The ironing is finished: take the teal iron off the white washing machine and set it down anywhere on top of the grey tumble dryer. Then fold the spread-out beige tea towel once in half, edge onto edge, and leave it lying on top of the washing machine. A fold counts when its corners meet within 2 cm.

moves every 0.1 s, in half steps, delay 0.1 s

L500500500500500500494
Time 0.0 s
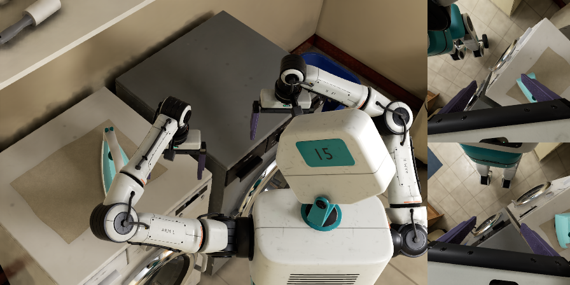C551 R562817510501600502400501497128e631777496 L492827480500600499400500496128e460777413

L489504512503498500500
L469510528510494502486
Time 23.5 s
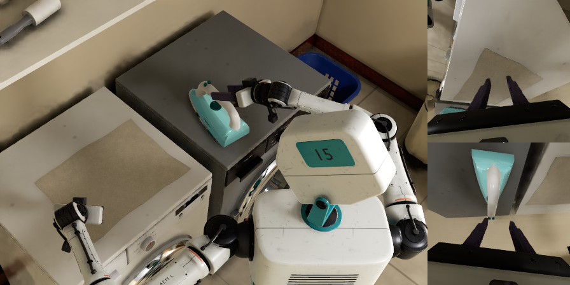C551 R524842572441558556425485436059e634805508 L429875480502582557400501503046e466823377

R486500480
R499500498500498500500
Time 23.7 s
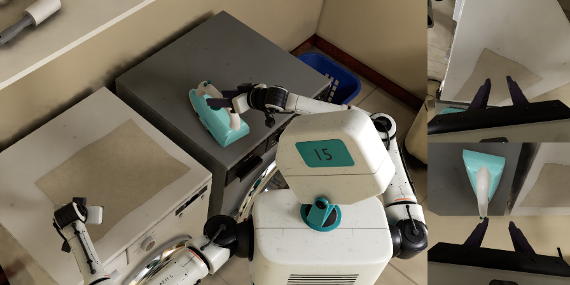C551 R521842568439558554427487433059e633804508 L429875480502582557400501503046e466823377

R500500500
hold
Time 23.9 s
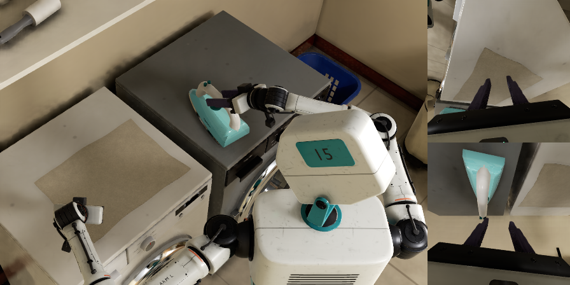C551 R521842568439558554428487432059e633804508 L429875480502582557400501503046e466823377

hold
R473508460503488500492
R446516421507478499488
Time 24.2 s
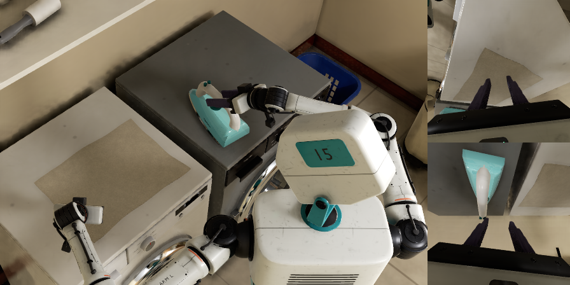C551 R521842568439558554428487432059e633804508 L429875480502582557400501503046e466823377

R436526405510474497500
R440536410509474498487
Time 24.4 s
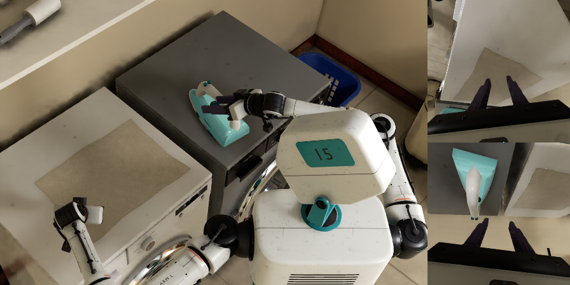C551 R515843559435557550434489426059e632805508 L429875480502582557400501503046e466823377

R443552415509476498500
R447562419509476498500
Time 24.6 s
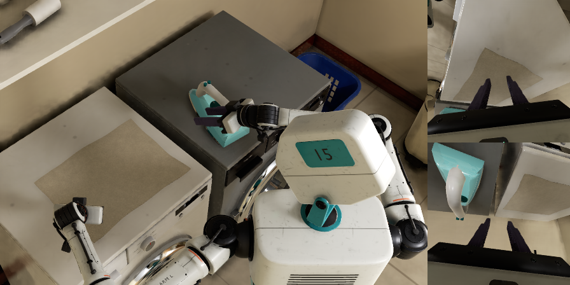C551 R509847549431556546441493420046e629806508 L429875480502582557400501503046e466823377

R451568424507476497500
R457566434506478498500
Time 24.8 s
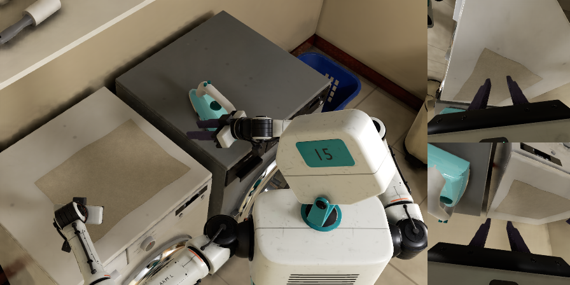C551 R503854540427555541448496414046e626809508 L429875480502582557400501503046e466823377

R466562445504484499500
R474558459504488499500
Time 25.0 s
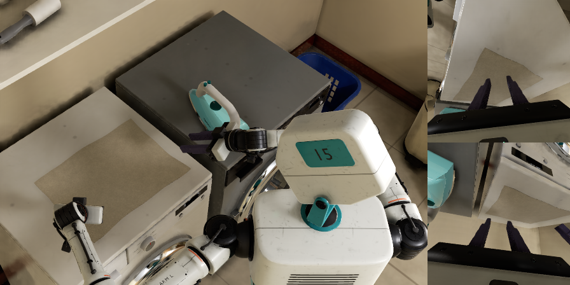C551 R498861533425555536456499410046e623813507 L429875480502582557400501503046e466823377

R485550476
R497540493500496500500
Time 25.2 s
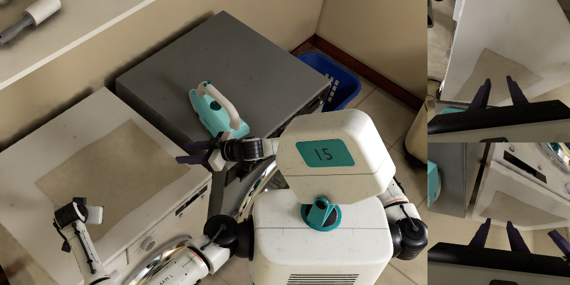C551 R495868528423555534460500408046e620817507 L429875480502582557400501503046e466823377

R499522498500498500500
R500508500
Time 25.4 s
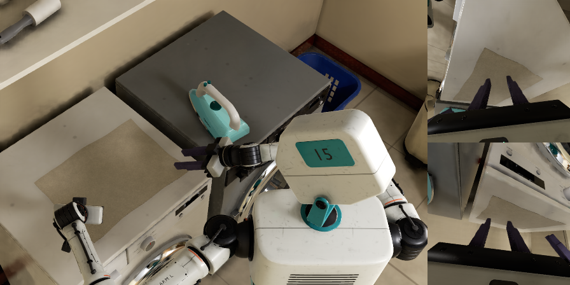C551 R494873527423555533461501408046e620820507 L429875480502582557400501503046e466823377

hold
hold
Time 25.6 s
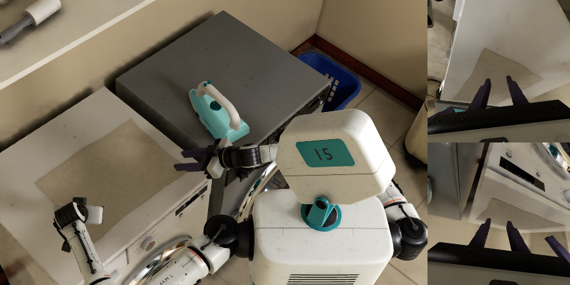C551 R494874527423554533461501408046e619821507 L429875480502582557400501503046e466823377

hold
hold
R498516504 L509516485500496500500
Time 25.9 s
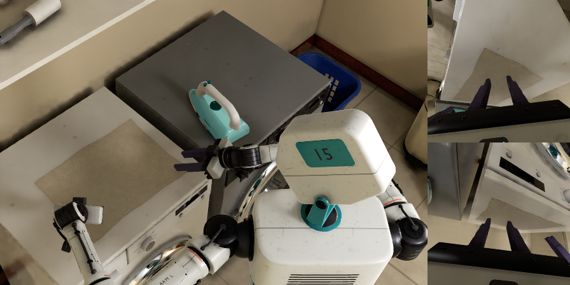C551 R494874527423555533461501408046e619821507 L429875480502582557400501503046e466823377

R495532507 L517534470500490500500
R494538505 L521540465500488500500
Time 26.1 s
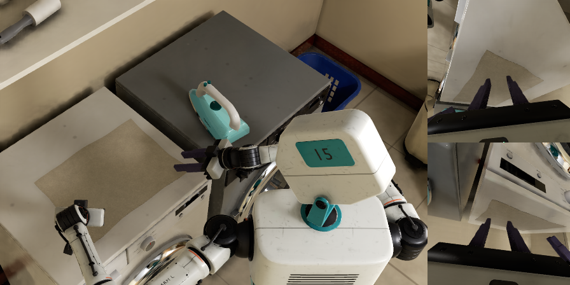C551 R494876527423555533461501408046e619822507 L430877478501582557400501501046e467823376

R495536504 L519538469500488500500
R497534503 L514534479500492500500
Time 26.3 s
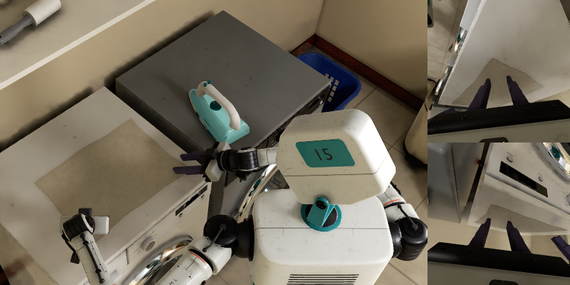C551 R493880528423555533461501408046e618825506 L432882474498582557400500496046e471823372

R497532503 L508528488500496500500
R498528501 L503526495
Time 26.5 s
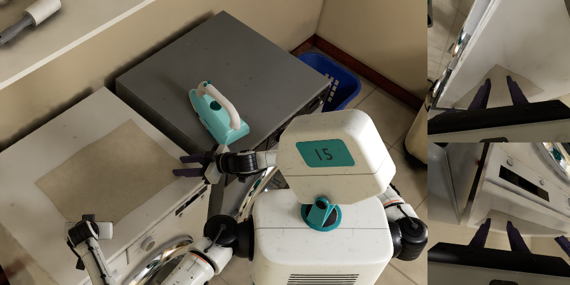C551 R493884528423555533461501408046e617827506 L433885472497582557400500493046e474824369

R499522498500500500491 L503524497499500498491
R499514498 L500514500
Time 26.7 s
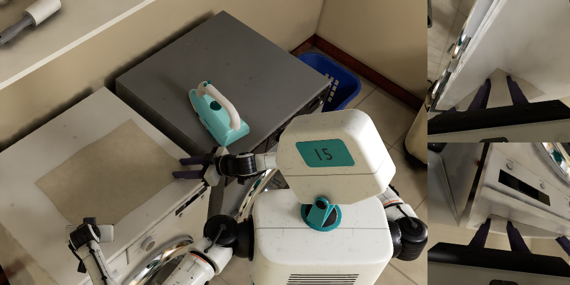C551 R493887528423555533462501408046e617830506 L434888472497582557400501493046e474824369

R497510497500500500490 L501508502499500498490
R495510497499500498490 L503508503499500498490
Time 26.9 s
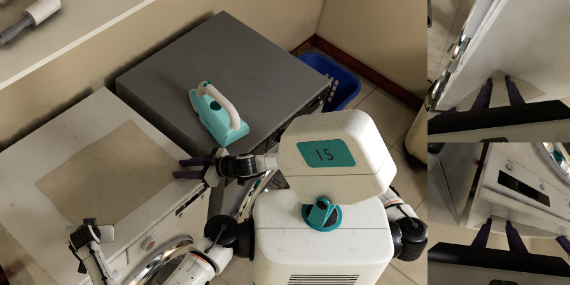C551 R493887528422554533462501408037e617831505 L434888472497582557400501493036e474824369

R496510495499502498490 L504508505497500500490
R496510495500502497490 L505508503497500500490
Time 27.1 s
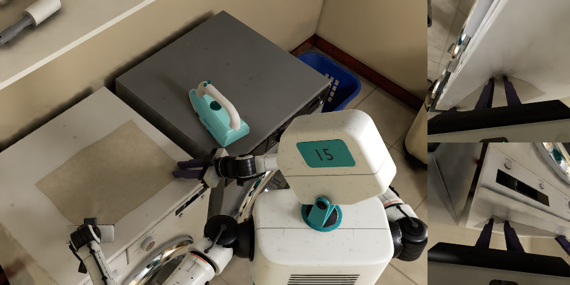C551 R492887527422553532462500408027e617831505 L434888472496582557400501493026e474824369

R495510497497500497490 L505508503499500498490e500506500
R495510497497500497490 L504508505499500498492e498506501
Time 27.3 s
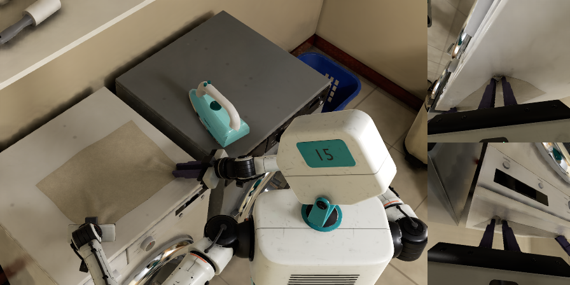C551 R491887526422553533462501408017e616832505 L435888473496582557400500493017e474824369

R495510497500500497492 L504508505499500498492e497502503
R496510495500500497494 L504508505499500498495e497502503
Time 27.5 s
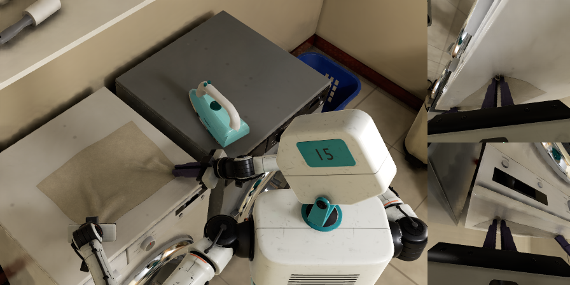C551 R491887526422554533462500408008e615831505 L435888473496582557400500493008e474825369

R496510495 L504508505
R495510494 L504508505
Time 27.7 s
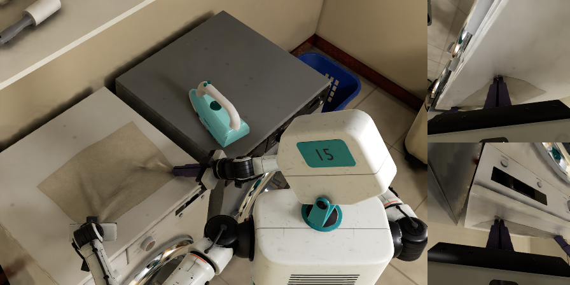C551 R490887526422554533462501408003e615831504 L436888474496582557400501493003e474825369

R495510494
R496510495 L504508502
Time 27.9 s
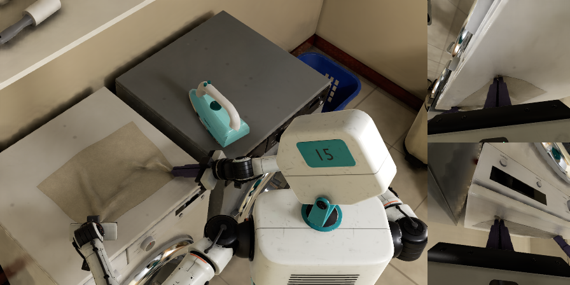C551 R490887525422554533462501408003e614832504 L436888474496582557400501493002e474825369

hold
hold
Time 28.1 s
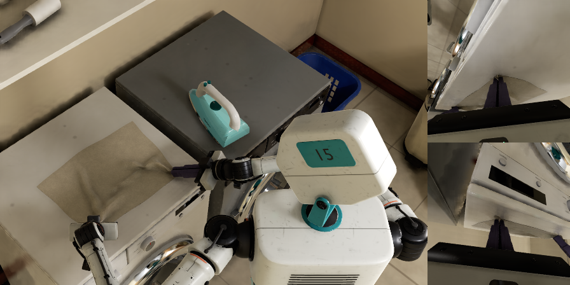C551 R490887525422554533462501408003e614832504 L436888474496582557400500493002e474825369

hold
R503482495 L503482497493496495500
R508454491 L505452493490492490500
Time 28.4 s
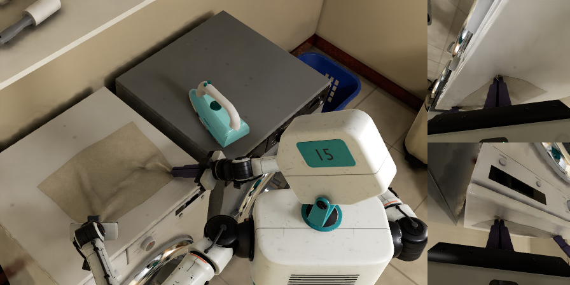C551 R490887525422554533462501408003e614832504 L436888474496582557400500493002e474825369

R511424488499502498500 L507424489487488487500
R516412485 L512412483486484486500
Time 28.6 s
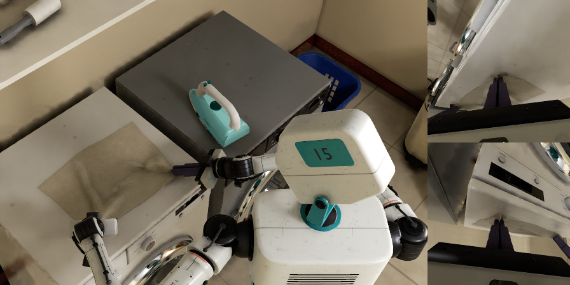C551 R490882524423554533462501408003e615828505 L437883473497584554401503489002e473821370

R518406480497504497500 L512408477485482484500e495458507
R520404474495506494500 L516406472483482483500e495458509
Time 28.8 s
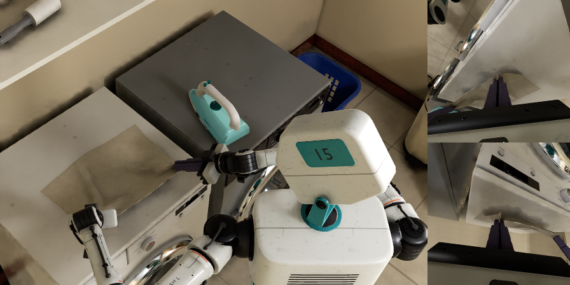C551 R492872522423555533461501408003e617821506 L438874472499587549402508483002e472816371

R522406467497508493500 L516408466482482481500e495460509
R522408464497508493500 L519408464482480481500e491466515
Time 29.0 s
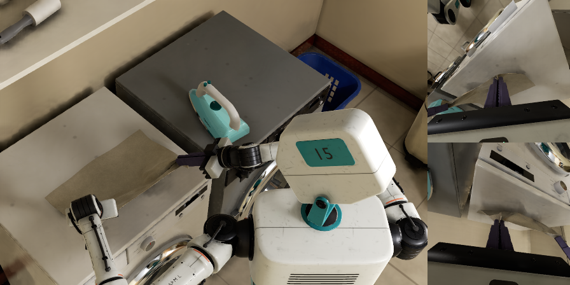C551 R494862519425557534459500409003e618813506 L439863469501590544404513476002e472812371

R522406464495508491500 L519408464482480481500e491462518
R521404465495508491500 L519410464482482481500
